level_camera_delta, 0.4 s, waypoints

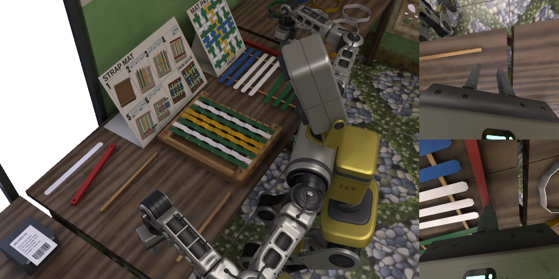R 318 1168 1521, 0 100 0, 56 0 83, 0. L -127 1100 559, 0 100 1, -83 0 -56, 36. Base. Camera 1206, 0 76 65, 100 0 0

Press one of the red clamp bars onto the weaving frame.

R439497534499502500530 L500500500 B500500500
